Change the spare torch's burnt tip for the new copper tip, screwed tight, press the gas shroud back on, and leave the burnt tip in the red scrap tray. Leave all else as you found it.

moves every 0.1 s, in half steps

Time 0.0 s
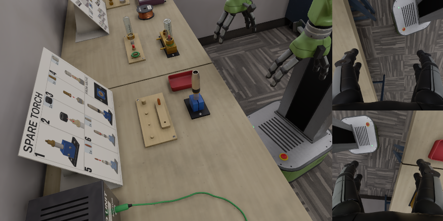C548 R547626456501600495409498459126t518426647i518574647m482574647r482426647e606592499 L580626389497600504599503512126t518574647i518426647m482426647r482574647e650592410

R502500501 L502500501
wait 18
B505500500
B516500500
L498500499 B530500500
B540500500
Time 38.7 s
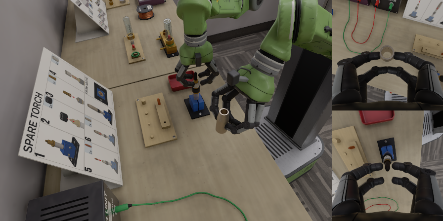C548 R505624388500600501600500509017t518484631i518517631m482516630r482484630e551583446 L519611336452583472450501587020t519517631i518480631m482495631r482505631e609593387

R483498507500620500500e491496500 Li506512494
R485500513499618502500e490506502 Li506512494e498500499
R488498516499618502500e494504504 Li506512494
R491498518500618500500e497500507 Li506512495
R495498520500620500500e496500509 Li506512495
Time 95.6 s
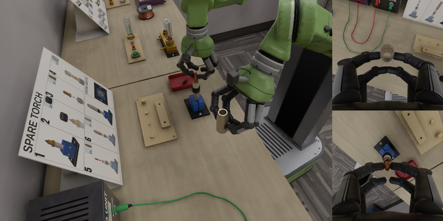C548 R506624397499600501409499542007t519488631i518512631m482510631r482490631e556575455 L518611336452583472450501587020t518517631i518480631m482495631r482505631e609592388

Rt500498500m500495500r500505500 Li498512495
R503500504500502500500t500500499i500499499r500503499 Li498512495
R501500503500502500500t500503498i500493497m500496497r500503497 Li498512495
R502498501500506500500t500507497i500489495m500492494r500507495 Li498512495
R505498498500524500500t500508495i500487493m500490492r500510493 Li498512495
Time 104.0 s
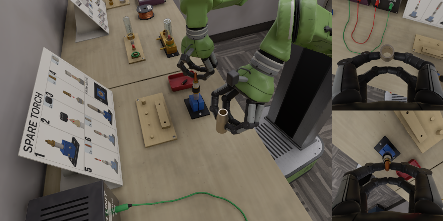C548 R507624397500600500413500549007t519488630i518511631m482507630r482494630e556575454 L518611336452583472450501587020t518517631i518480631m482495631r482505631e610592388

R512498494499580502500t500504498i500495497m500494497r500506497 Li497512495
R514498489500606500500t500507496i500490494m500490493r500510493 Li497512495
R511500485500618500500t500508495i500488493m500488492r500512492 Li497512495
R506498483500620500500t500508495i500488493m500488492r500512492 Li497512495
R503498484499620502500m500488493 Li497512495
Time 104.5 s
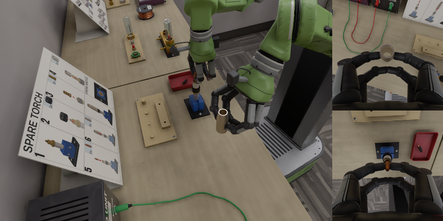C548 R509624393500600501487499599005t519490630i518511630m482506630r482494630e556581452 L518611336452583472450501587020t518517631i518480631m482495631r482505631e610592388

R499498484499620502500 Li497512495
R494498484500620500500 Li497512495
R491498487500620500500e486502482 Li497512495
R487498490499618502500e488496488 Li497512495
R486498493499618502500e487498490 Li497512495e498498499
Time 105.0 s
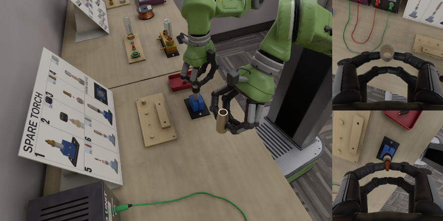C548 R507624389500600501582499558005t519490630i518511630m482506630r482494630e553583447 L518611336452583472450501587020t518517631i518480631m482495631r482505631e610591388

R484498497499620502500e485500490 Li497512495
R482498500499620502500 Li497512495
R482498505499618502500e488500497 Li497512495
R483498507499620502500e489498499 Li497512495
R485498513500620500500 Li497512495
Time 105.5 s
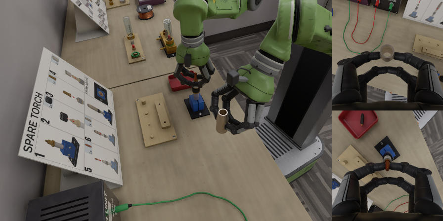C548 R503624389500600501593500464005t519490630i518511630m482506630r482494630e550583446 L518611336452583472450501587020t518517631i518480631m482495631r482505631e610591388

R488498516500620500500e493502506 Li497512495e496508498
R491498518499618502500e498496510 Li497512495
R495498520499618502500e499498511 Li497512495
R499498521500620500500e499502511 Li497512495
R503498521500620500500e502502510 Li497512495
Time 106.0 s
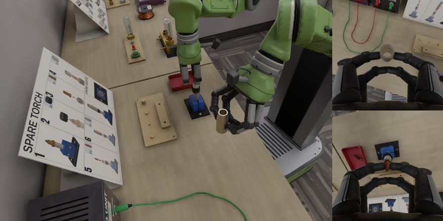C548 R500624393500600500499500400005t519490630i518511630m482506630r482494630e549584448 L518611336452583472450501587020t518517631i518480631m482495631r482505631e610592388

R508498520500620500500e507500512 Li497512495e498500499
R511498519499620502500 Li497512495
R515498516500620500500 Li497512495
R516498512500616500500 Li497512495
R515498510500596500500 Li497512495
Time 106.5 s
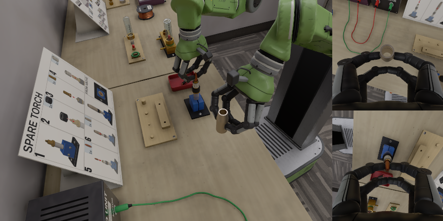C548 R502624397500600500411500454005t519490630i518511630m482506630r482494630e551588451 L518611336452583472450501587020t518517631i518480631m482495631r482505631e610592388

R513498506500572500500 Li497512495
R507498503500540500500 Li497512495
Li497512495
Li497512495
Li497512495
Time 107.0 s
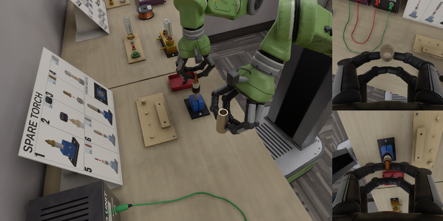C548 R504624397500600500401500486005t519490630i518511630m482506630r482494630e552590451 L518611336452583472450501587020t518517631i518480631m482495631r482505631e610592388

Rt500506497i500491496m500491495r500510495 Li497512495
Rt500502499i500497499m500497499r500503499 Li497512495
R501498503500494500500t500499500i500501500m500501500r500499500 Li497512495
R497498501500474500500t500499500 Li497512495
R494500499500450500500t500498499i500502499m500502499r500498499 Li497512495
R490500498500420500500t500498499i500502499m500502499r500498499 Li497512495
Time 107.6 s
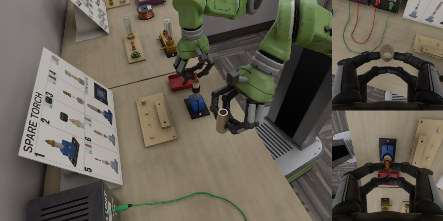C548 R503624397500600500408500461010t519487630i518513630m482508630r482492630e552589451 L518611336452583472450501587020t518517631i518480631m482495631r482505631e610592388

R487498494500398500500t500494500i500506500m500507500r500493500 Li497512495
R487498490500388500500t500496501i500505501m500508501r500492501 Li497512495
R491498487500386500500t500499501i500502501 Li497512495
R495498487500384500500 Li497512495
R499498484500384500500i500499500 Li497512495
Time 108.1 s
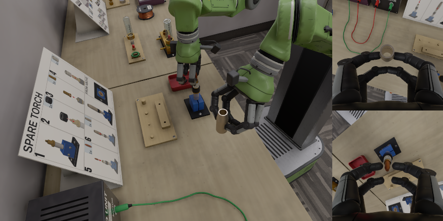C548 R500624394500600501486501401017t519484631i518517631m482516631r482484631e550584449 L518611336452583472450501587020t518517631i518480631m482495631r482505631e610592388

R501498483500384500500 Li497512495
R505498485500386500500 Li497512495
R510498487500386500500 Li497512495
R512498488500384500500 Li497512495
R515498492500384500500 Li497512495
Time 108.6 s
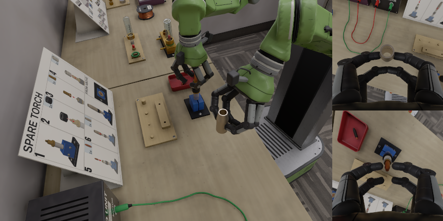C548 R502624389500600501580501440017t519484631i518517631m482516631r482484631e550578447 L518611336452583472450501587020t518517631i518480631m482495631r482505631e610592388

R517498493500384500500 Li497512495
R520498496500386500500 Li497512495
R520498501501386498500 Li497512495
R520498505501386498500 Li497512495
R518500509500384500500 Li497512495
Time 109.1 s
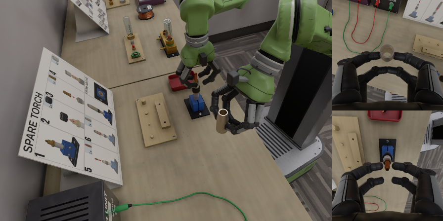C548 R506624389500600501592500540017t519484631i518517631m482516631r482484631e553574448 L518611336452583472450501587020t518517631i518480631m482495631r482505631e610592388

R516500512500384500500 Li497512495
R515498514500384500500e510494511 Li497512494
R512498517500386500500e507506512 Li497512494
R508498520501386498500e506514512 Li497512495e496500498
R505498522501384498500e502514510 Li497512495e498498499
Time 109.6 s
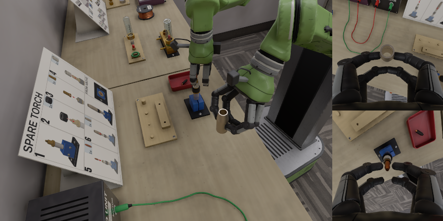C548 R509624392500600500521500598017t519484631i518517631m482516631r482484631e556574452 L518611336452583472450501587020t518517631i518480631m482495631r482505631e610592388

R501500521500388500500e502508510 Li497512495
R499500517500408500500e501506507 Li497512495e498496499
R498498513500434500500 Li497512495
R498498508500462500500 Li497512495
R500498504500482500500 Li497512495
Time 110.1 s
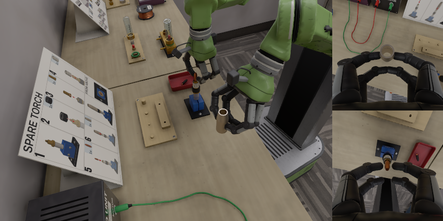C548 R509624395500600500449500586017t519484631i518517631m482516631r482484631e557575454 L518611336452583472450501587020t518517631i518480631m482495631r482505631e610591388

R501500503 Li497512495
Li497512495
R502498501500500500500 Li497512495
Li497512495
Rt500503500i500497500m500497500r500503500 Li497512495
R501500503500502500500t500505500i500495500m500495500r500505500 Li497512495
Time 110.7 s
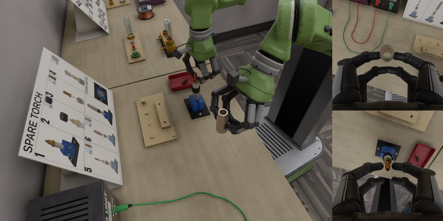C548 R509624395500600500448500586013t519486631i518515631m482515631r482485631e557574454 L518611336452583472450501587020t518517631i518480631m482495631r482505631e610591388

R501500503500504500500i500495500m500495500r500505500 Li497512495
Rt500504500i500495500m500495500r500506500 Li497512495
R502498501500502500500t499499500i500495500m500495500r500506500 Li497512495
Ri500500499m500495500r500506500 Li497512495
Rt500500499i500498499r500502499 Li497512495
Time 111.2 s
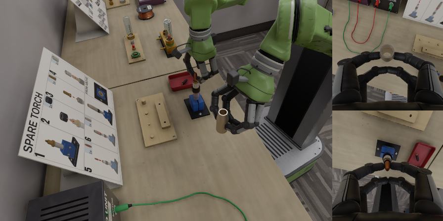C548 R509624395500600500450500587009t518487631i518512631m482508631r482493631e557574454 L518611336452583472450501587020t518517631i518480631m482495631r482505631e610591388

R501500503500502500500t500508495i500487493m500490493r500510493 Li497512495
R502498501t500515490i500477484m500481484r500519484 Li497512494
Rt500519486i500472477m500475477r500525477 Li497512494
R502498501500504500500i500473478m500476479r500525479 Li497512495
R504498497500524500500t500519487i500472478m500476481 Li497512495
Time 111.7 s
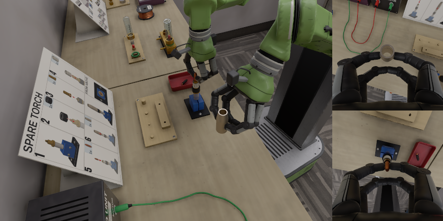C548 R509624395500600501454499589005t518489630i518510631m482505628r482495628e557575454 L518611336452583472450501587020t518517631i518480631m482495631r482505631e610591388

R505498494500548500500 Li497512495
R505498489499576502500i500471477 Li497512495
R504498486499596502500 Li497512495
R501498485500606500500 Li497512495
R498498486498608499500 Li497512495
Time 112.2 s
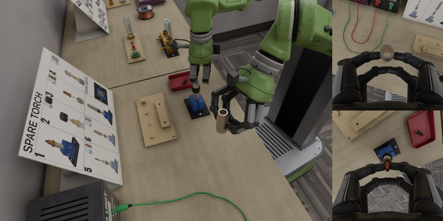C548 R509624391500600501530499595005t517490630i518511631m482505629r482495628e556578451 L518611336452583472450501587020t518517631i518480631m482495631r482505631e610591388

R495498487499608502500 Li497512495
R493498488499608502500 Li497512495
R489498490500608500500 Li497512495
R487498494498608499500 Li497512495
R486498496499608502500 Li497512495
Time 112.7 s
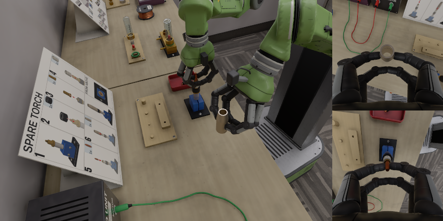C548 R506624389501600500596499527005t517490631i518510631m482505629r482495628e552583447 L518611336452583472450501587020t518517631i518480631m482495631r482505631e610591388

R485498499499608502500e486504491 Li497512495
R485498504500608500500e489498495 Li496512495
R484498506500608500500e488500497 Li496512494e498498499
R487498509499608502500e493500501 Li496512494
R488498512499604502500e494502504 Li496512495
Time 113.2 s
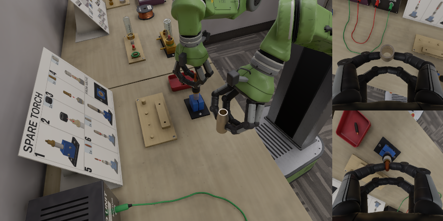C548 R502624389500600500575500434005t517490631i518510631m482505629r482495628e549584446 L518611336452583472450501587020t518517631i518480631m482495631r482505631e610591388

R490498511500588500500e496498503 Li496512495
R495498511502572501500e496494500 Li496512495e495506497
R495498511502564501500 Li496512495
R497498512500562500500 Li496512495
R498498513499562502500e497504505 Li496512495
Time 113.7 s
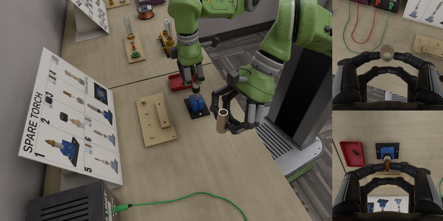C548 R500624392501600500520500402005t517490631i518510631m482505629r482495628e549584447 L518611336452583472450500587020t518517631i518480631m482495631r482505631e610592388

R498498513499562502500e499498506 Li496512495
R501498512500562500500e502494505 Li496512495e500498500
R503498512500560500500e500498504 Li496512495
R502498510500538500500i499471475e499500502 Li496512495
Rt502519485i499471475e496500498 Li496512495
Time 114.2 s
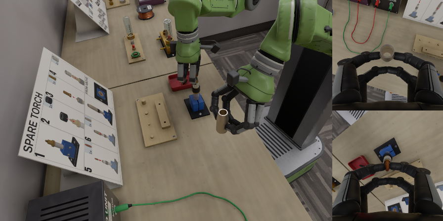C548 R500624394500600500476500403004t517490631i518510631m482505629r482495628e550584449 L518611336452583472450501587020t518517631i518480631m482495631r482505631e610591388

R501498503i499471475 Li496512495
Ri499471475 Li496512495
Rt499515490i499477483m500481486r500519486 Li496512494
Rt499506496i500491495m500492496r500508496 Li496512494
Rt499499500i500500501m500500501r500500501 Li496512495
R504498502502498501500t500498500i500501500m500501500r500499500 Li496512495
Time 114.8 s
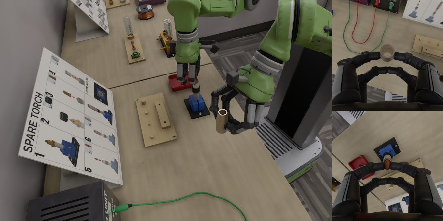C548 R500624394500600500476500403006t519489631i518511632m482506630r482495629e549584449 L518611336452583472450501587020t518517631i518480631m482495631r482505631e610591388

R504496502t500498500i500502500m500501499r500498499 Li496512495
R504488502t500498500i500502500m500502499r500498499 Li496512495
R501476503t500495500i500505499m500507500r500493500 Li496512495
R501462503t500490500i500510499m500513501r500487501 Li496512495
R497454505497502501500t500491499i500510499m500513501r500487501 L502498505i496512495
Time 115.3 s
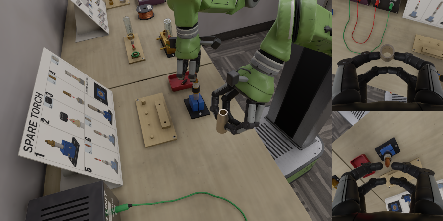C548 R500620394500600501477501403019t519482631i518517631m482514630r482487629e549581448 L518611336452583472450501587020t518517631i518480631m482495631r482505631e610591388

R482454518497502507500t500495500r500491501 L499498515500504500500i496512495
R463460536494502513500t500499500i500503500r500495501 L497498530500506500500i496512495
R446470554491502520500 L493498552500510500500i496512495
R431482565488500525500m500501500 L489498570501516498500i496512495
R426490571488500530500 L486498586501520498500i496512495
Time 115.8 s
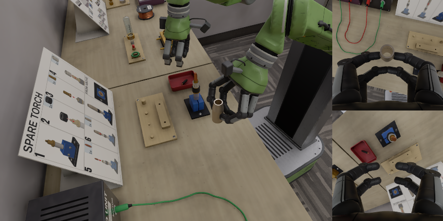C548 R490611402489599494476492403030t519477631i518523631m482522630r482478631e548582455 L517611343450583475455500589020t518517631i518480631m482495631r482505631e611592390

R425492569488500530500 L485498592501522498500i496512495
R426492567488500530500 L485500597502522501500i496512495
R429490566488500530500 L486500595502522501500t500492495i496512495
R431492565489500528500 L484500594502522501500i496512495
R437492558490500526500 L484500594502522501500i496512495
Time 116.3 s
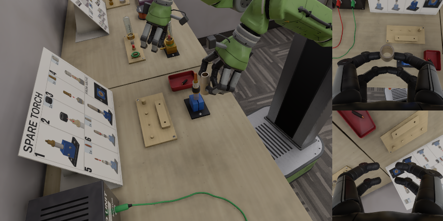C548 R468609420462591482481473405030t519477631i518523631m482523630r482477631e548593465 L512611371447584486476500597020t518517631i518480631m482495631r482505631e613592395

R447492550491502523500 L486502591502522501500i496512495
R458494542491502518500 L486500584501522503500i496512495
R470494530493500514500 L489498570501518503500i496512495
R482496520498500510500 L492500554499512502500i496512495
R492498512499500506500 L497502534500508500500i496512495
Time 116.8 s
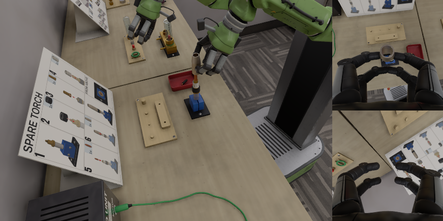C548 R456607430449583477485465408030t519477631i518523631m482523630r482477631e547598470 L507612391445583495492501600020t518517631i518480631m482495631r482505631e612593398

R498498504 L500506518502506501500i496512495
L501504507i496512495
R503498499500500500500 L501502503i496512495
Li496512495
Li496512495
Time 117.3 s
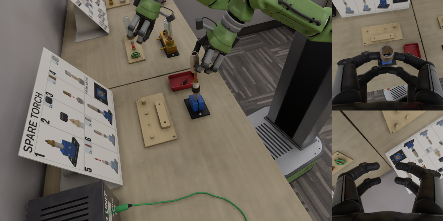C548 R456607431448582476486464408030t519477631i518523631m482523630r482477631e547598471 L507613394444583497494500600020t518517631i518480631m482495631r482505631e612594399

L503498499i496512495
Li496512495
Li496512495
Li496512495
R503498499 Li496512495
Li496512495
R503498499 Li496512495
R504498497 L504498500i496512495
Li496512495
Li496512495
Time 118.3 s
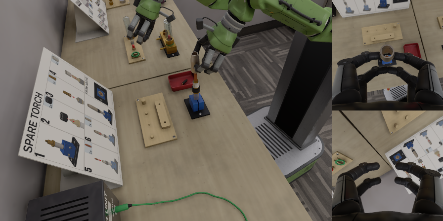C548 R456607430448582476486464408030t519477631i518523631m482523630r482477631e547598471 L507613394444583497494500600020t518517631i518480631m482495631r482505631e612594399

Li496512495
Li496512495
L503504499i496512495
L503514499i496512495
L503526499i496512495
L503534499i496512495
L503536499i496512495
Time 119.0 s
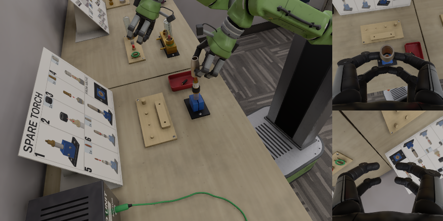C548 R456607430448582476486464408030t519477631i518523631m482523630r482477631e547598471 L507618393444583497494500600020t518517631i518480631m482495631r482505631e613596399

L503532499i496512495
L502526501i496512495
L504522502i496512495
L502522501i496512495
L503524499i496512495
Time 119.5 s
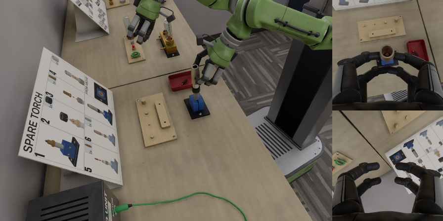C548 R456607430448582476486464408030t519477631i518523631m482523630r482477631e547598471 L507626393444583497494500600020t518516631i518480631m482495631r482505631e615598399

L503524499i496512495
L504522500i496512495
L504516502i496512495
L502506501i496512494
Li496512495
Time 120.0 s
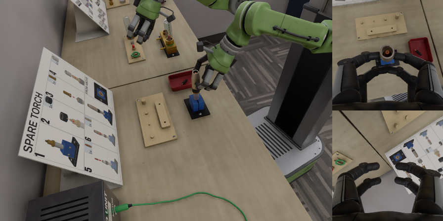C548 R456607430448582476486464408030t519477631i518523631m482523630r482477631e547598471 L507630393444583497494500600020t518516630i518480631m482495631r482505631e616600399

Lt500492496i496512495
Li496512495
L502502501t500487492i496520489m500518487r500481486
L502504501t500481487i496529481m500526477r500473477
L502508501t501479485i497531478m500529474r500471473
L504512500i497532478r500471474
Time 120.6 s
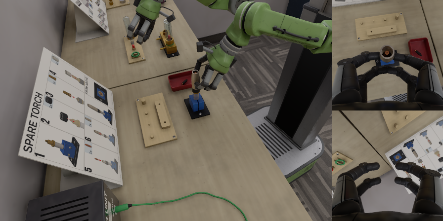C548 R456607430448582476486464408030t519477631i518523631m482523630r482477631e547598471 L507631393443582497494500600019t517515630i518480630m482495630r482505631e616600399

L504516500i497532478
L504522500i496532478
L504526500i496532478
L504528500i496532479
L505528498
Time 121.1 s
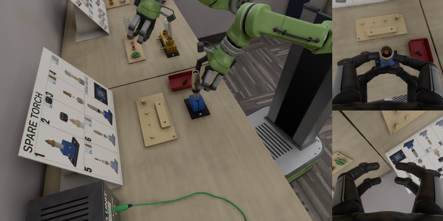C548 R456607430448582476486464408030t519477631i518523631m482523630r482477631e547598471 L507631394442582496494500600019t516515629i518479630m482495630r482505631e617601399

L505530498
L505526498
L505518498
L505510498
L505502498
L505496498
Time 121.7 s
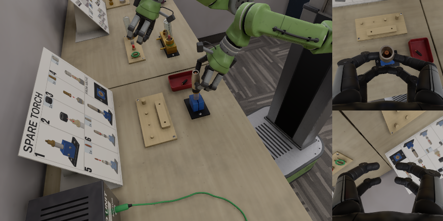C548 R456607430448582476486464408030t519477631i518523631m482523630r482477631e547598471 L507631393443582497495500600019t516515629i518480630m482495630r482505631e616600399

L504494500
L504494500
L504492500i500532478
hold
hold
L504496500t502487494i500519491m500517489r500483489
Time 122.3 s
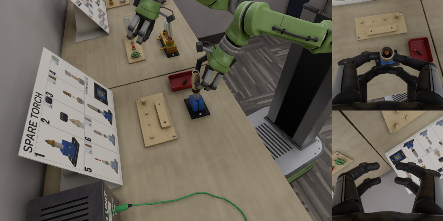C548 R456607430448582476486464408030t519477631i518523631m482523630r482477631e547598471 L507631393444583497494500600019t516515629i518480631m482495630r482505631e616600399

Lt500500499i500501500m500501500r500499500
L503498499t499500500i500499500m500499500r500501500
L503500499t499499501
L503502499t498499504i500499499m500499499r500501499
L503500499t497501506i500497499m500498499r500502499
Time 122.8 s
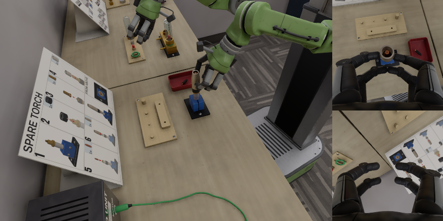C548 R456607430448582476486464408030t519477631i518523631m482523630r482477631e547598471 L507630393444583497494500600024t514517634i518478632m482493631r482507631e616600399

L503490499t498516513i500487500m500487499r500513499
L503474499t501525512m500482500r500518500
L502458501t504522507i500492500m500479500r500521500
L502448501t504510501i500498500m500484501r500516501
L503444499t504501500m500491501
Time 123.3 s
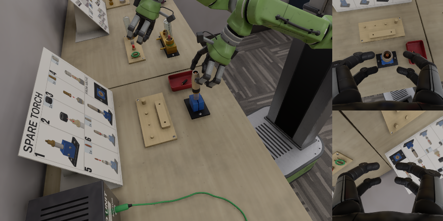C548 R456607430448582476486464408030t519477631i518523631m482523630r482477631e547598471 L507621393444583497494500600060t516542646i518466632m482469631r482531631e615598399

L504444491t502499498r500504501
L506458463t501498497
L509474434t501498495
L513486417t501496493
L514492416
